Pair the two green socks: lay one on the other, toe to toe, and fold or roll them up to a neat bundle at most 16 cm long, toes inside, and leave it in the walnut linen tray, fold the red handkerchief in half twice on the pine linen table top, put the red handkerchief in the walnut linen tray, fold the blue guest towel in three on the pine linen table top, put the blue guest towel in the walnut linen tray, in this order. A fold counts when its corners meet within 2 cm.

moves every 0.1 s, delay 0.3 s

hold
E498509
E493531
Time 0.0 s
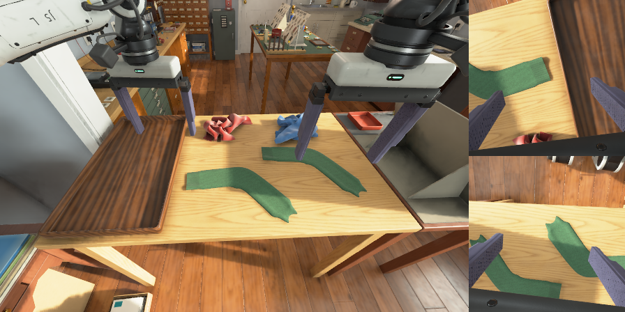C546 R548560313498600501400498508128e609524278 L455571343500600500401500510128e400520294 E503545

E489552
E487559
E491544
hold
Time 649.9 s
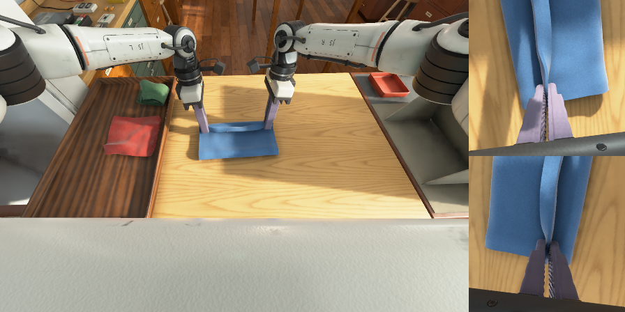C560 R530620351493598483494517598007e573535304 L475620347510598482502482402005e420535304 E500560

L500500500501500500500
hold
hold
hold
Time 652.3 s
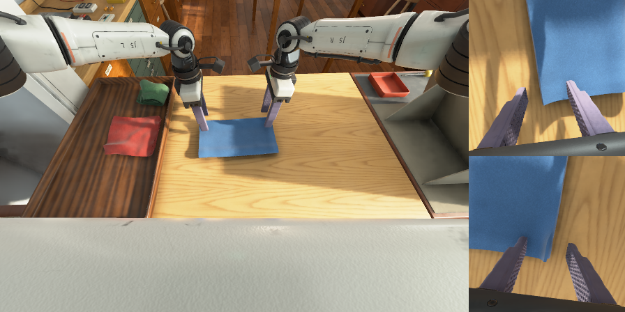C560 R530618358492600500494500600058e578532303 L474619354509600499502499400058e417532303 E500560

hold
R500500499500500500497 L500500500500500500505
L500500500500500500497
hold
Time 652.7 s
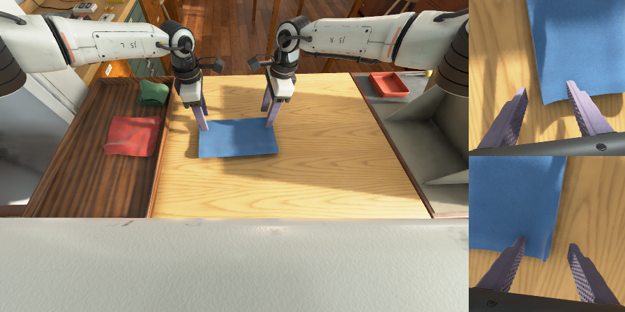C560 R530618358492600500494500600063e577532303 L474619354509600499502499400064e417532304 E500560

hold
hold
R502501503 L498501502501500500500
R504501505501500500500 L496502504
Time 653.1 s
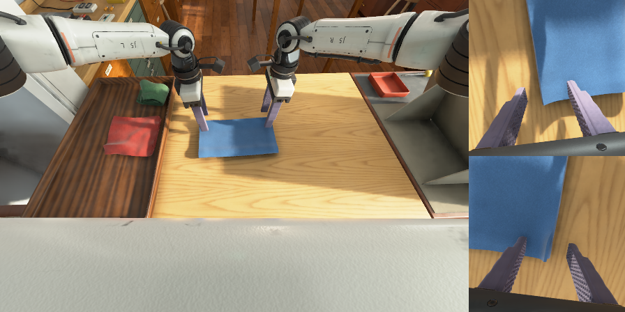C560 R530619358492600500494500600060e578532303 L474619354509600499502499400060e417532304 E500560

R504502506 L495503505501500500500
R504502507501500500500 L495502506
R502503508 L496502507
R501502509 L498501507
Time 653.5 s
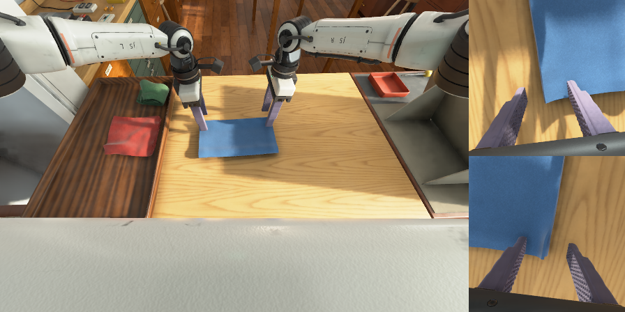C560 R531619359492600500494499600060e578532303 L473619355509600500502500400060e416532303 E500560

R500502510 L499501508
R500501511 L499500509
R500502509 L499501508
R499503506 L499502507
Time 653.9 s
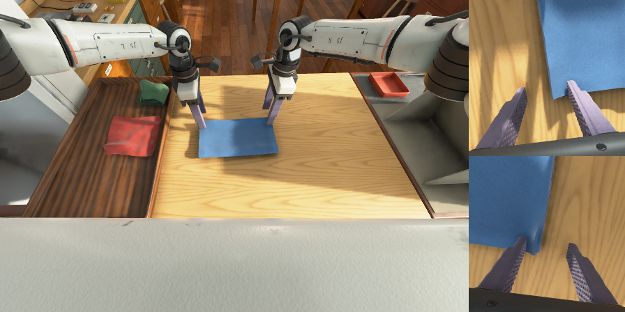C560 R532620363492600501494499600060e576534304 L472620358509600500502500400060e417533304 E500560

R499504504 L500504505
R499504504 L500505503
R499506503 L499506502
R500507502 L499507502
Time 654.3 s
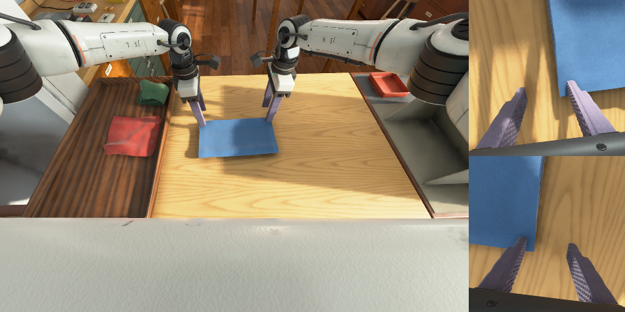C560 R532621366492600501494499600060e572536304 L471620361509600500502500400060e420535304 E500560

R500506501 L500506502
R501505502 L500505501
hold
hold
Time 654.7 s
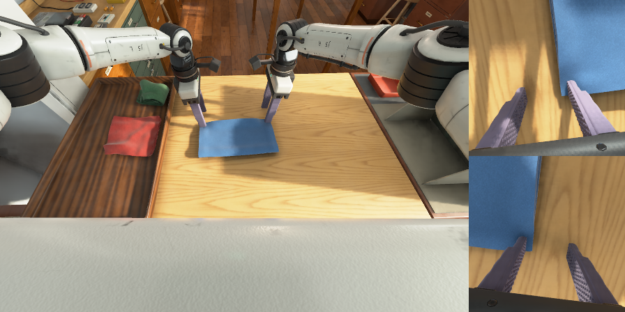C560 R532623367492600501494499600061e570538305 L471623362509600500502500400061e421536305 E500560

hold
R500503500
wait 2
R500498500 L500498500
R500492500500500500500 L500493500500500500500
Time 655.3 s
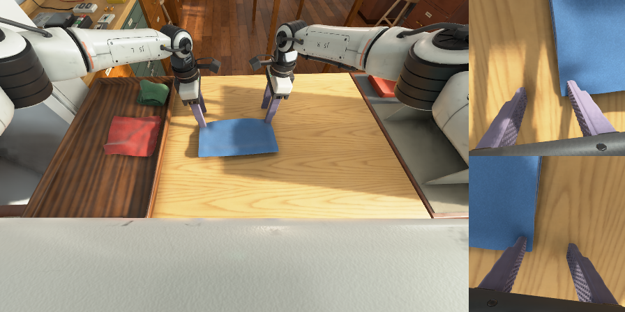C560 R532624368492600501494499600061e569538305 L471624362509600500502500400061e421537305 E500560

R500488499499500500500 L501488499499500500500
R500485499498500500500 L502485499498500500500
R500485498 L501485498
R500486497499500500500 L501486497498500500500
R500487495497500499500 L501487495497500500500
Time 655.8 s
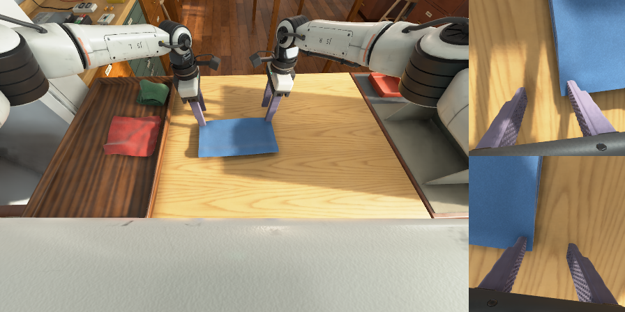C560 R532621367492600500494500600060e570537305 L471621362509600500502499400060e421535304 E500560

R499488492495500499503 L503488494496500500503
R497489490495500500500 L504489491496500500500
R497489488496500500500 L504489489495500500500
R497489487496500500496 L504489488495500499496
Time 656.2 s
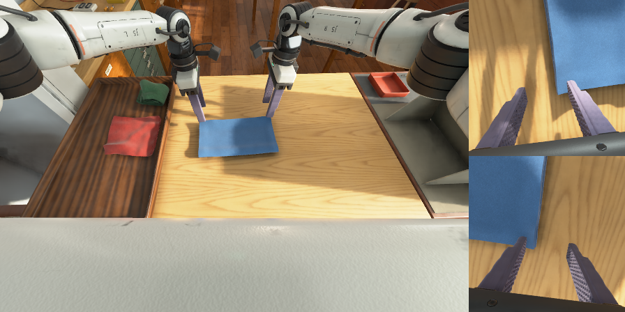C560 R532615366492600497494503600060e570534305 L472615361509600496502496400060e421533305 E500560

R497491487495500500495 L505491488495500499495
R498493488495500499500 L504493490495500500500
R498494491495500499505 L504494492496500500505
R499496495 L502496495
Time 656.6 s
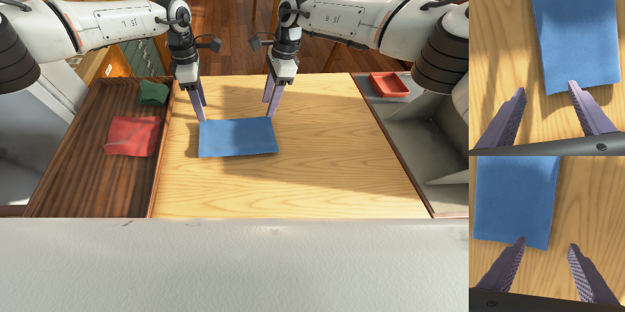C560 R530610361492599491494509599063e570531305 L474610356510599490502489401063e422531305 E500560

L500498499499500500500
L500500500
hold
hold
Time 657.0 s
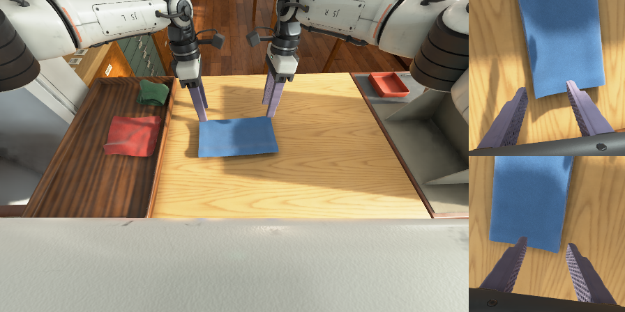C560 R530607357493599484494515599058e569530305 L475607353510598484502484401058e422530305 E500560

hold
hold
hold
hold
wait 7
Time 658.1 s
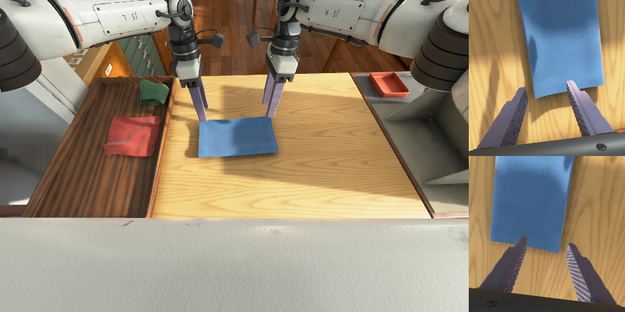C560 R529607357493598484494515599058e569530305 L475607353510598484502483401058e423530305 E500560

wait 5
R500508500500500500503 L500507500500500500503
R500515500 L500514500
R499519499 L500520499
R500520499501500500495 L500521499501500500500
R500520499 L500519499501500500495
R501518499 L499517499
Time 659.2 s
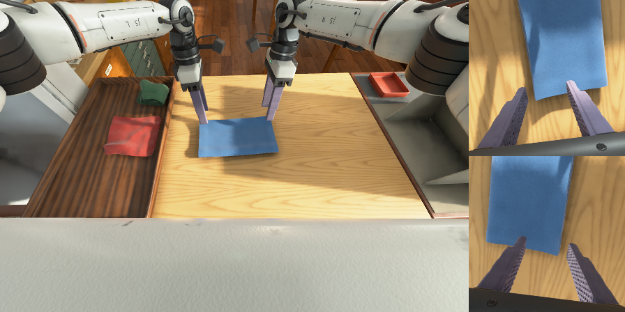C560 R529611357493598484494516599061e569532305 L475611353510598484502483401061e423532305 E500560

R500514499500500500505 L499514499
R499510499 L500511499500500500505
R499508500 L500509500
R500507500 L500508500
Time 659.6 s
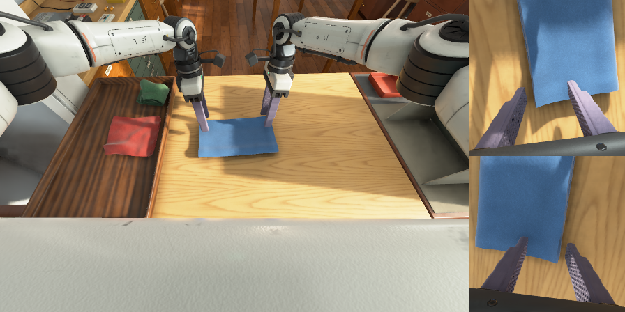C560 R530619357493599485494515599056e568536305 L475619352510598484502484401061e423536305 E500560

R500506500 L501507500
R500506500 L501505499
R500505500 L501504499
R500504499 L500504500
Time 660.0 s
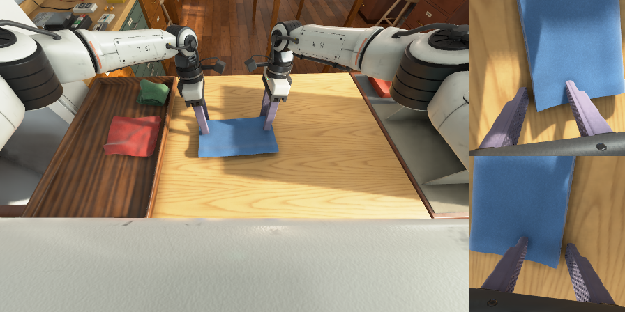C560 R529623356493599485494515599056e567539305 L475623352510598484502484401056e424538305 E500560

hold
hold
R500503499499500500503 L501503500499500500503
R500502498497500500496 L501503499498500500496
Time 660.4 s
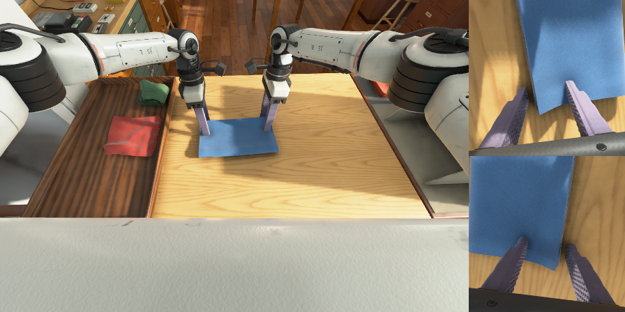C560 R529624357493599485494514599057e567540305 L475624352510598484502484401056e424539305 E500560

R500502498496500500500 L501503498497500499500
R500503498497500500489 L500503498496500499492
R500503497497500500500 L500503497
R500503497497500500496 L501504497497500500486
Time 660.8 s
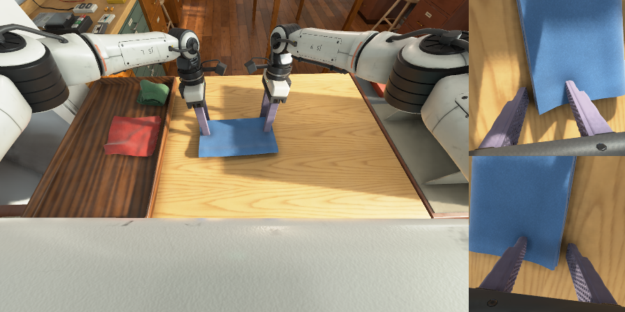C560 R529624357493598483494517598059e566540305 L475624352509598483502483402056e425540305 E500560

R500503496497500500500 L501503496496500500500
R500503495496500500495 L501503496497500500496
R500503495496500499500 L501503495496500499500
R500503495496500499496 L501503495496500499495
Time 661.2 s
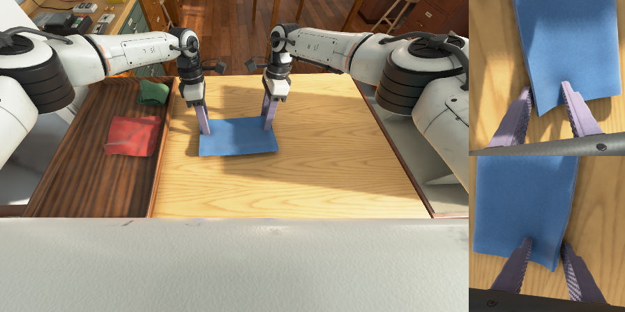C560 R529624356493598480494520598045e564541305 L475624352510597479503479402044e427541306 E500560

R500503494495500500500 L501503495495500499500
R500503495495500500495 L501503495496500500496
R500504495496499500500 L501503494496500500500
R500503495497499500500 L500502495496501500500
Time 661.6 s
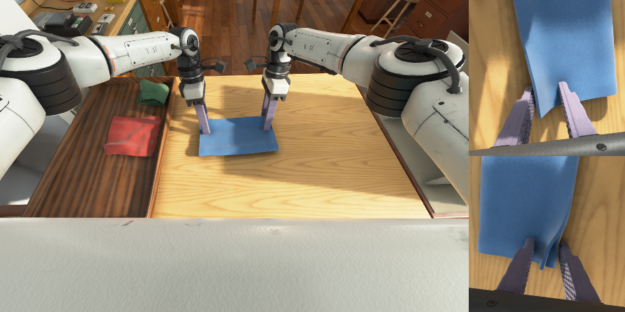C560 R529624355494597476495524597037e560543305 L475624351511596475503475403036e429542306 E500560

hold
R500504496498500500500
hold
hold
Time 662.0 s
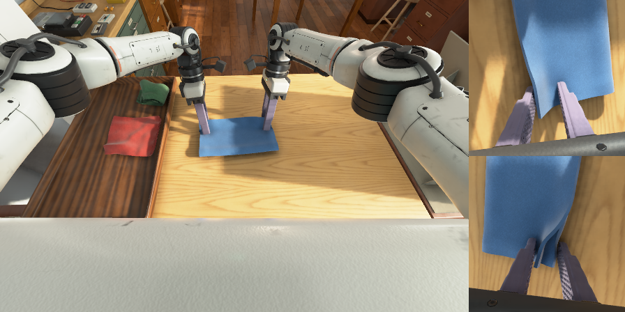C560 R529624354494596472494528596032e555544305 L475624350510595471502471404033e432543306 E500560

hold
hold
R500504496499500500496 L501503497499500499495
R500503495499500500490 L501503496500500500490
R500503494499500500490 L501502495499500500490
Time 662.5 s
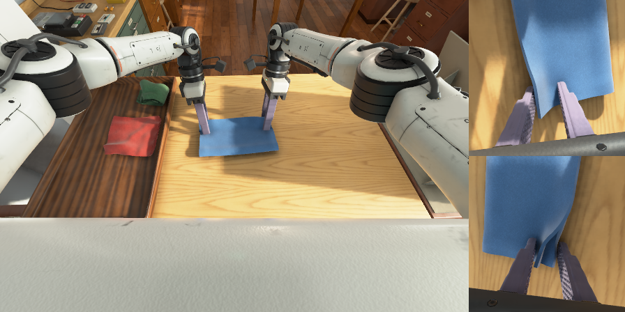C560 R529624354494596472495528596032e555545305 L475624350510595471502471404033e432543306 E500560

R500503494499500500490 L501502494499500500490
R501502497499500500497 L500502495
R501501497499500500492 L499501497500500500491
R501501497 L499500497
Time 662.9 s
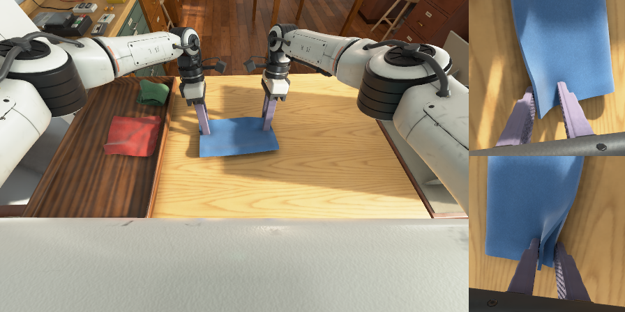C560 R529624353494596472494528596023e557544305 L475624349510595472502471404025e431542306 E500560

R501500498500500500491 L499500498499500500490
R501501498
L500501499500500500490
hold
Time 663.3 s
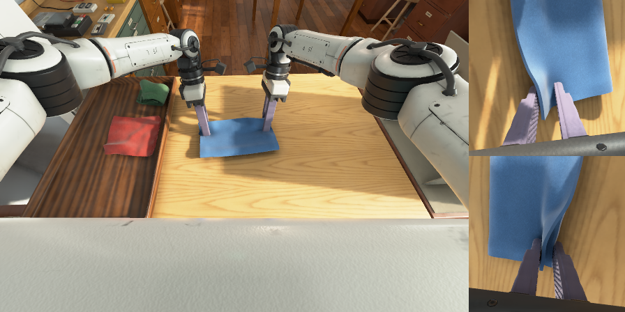C560 R529624352494596471495529596015e559543305 L476624348511595471502471404023e429542305 E500560

R501501500 L499501500500500500496
hold
L500502500500500500494
L500502500500500501494
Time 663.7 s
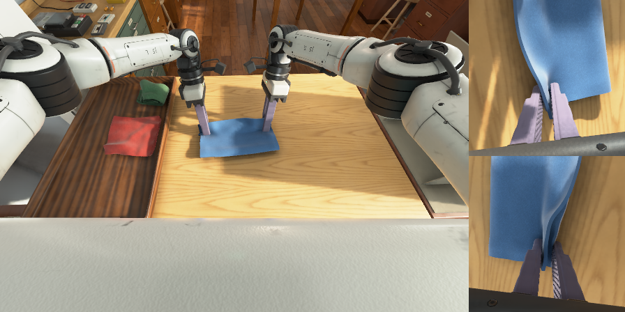C560 R529624352494596471494528596015e560543305 L476624347511595471502470404012e428542305 E500560

L499503500501500501495
L499503501501500500495
L499503501
hold
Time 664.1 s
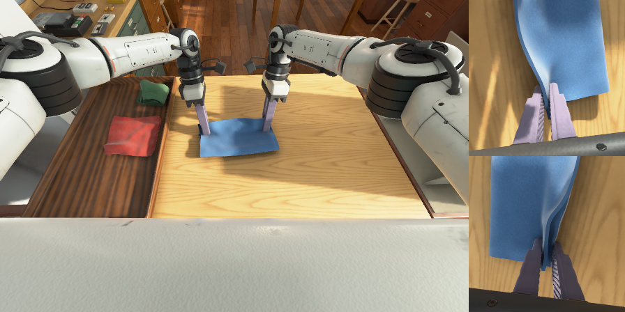C560 R529624352494596471494528596015e560543305 L476623347511595470502470405009e429542306 E500560

hold
R502497499 L499500500
R502493498501500500500 L499496498501500501500
R502491497 L499493498502500501500e492489500
R501491497501500500500e511488500 L499491498
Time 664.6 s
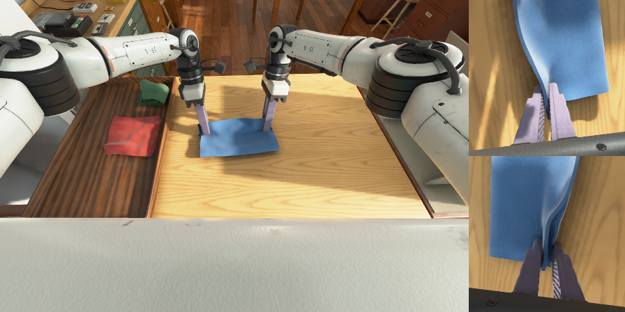C560 R529624352494596471494528596015e560543305 L476623347511595471502470404009e428542306 E500560

R500490497501500500500 L500490498501500500500
R500489497501500500500 L500490498501500500500
R500490497 L500490498501500500500
R501491498501500500500 L500490498
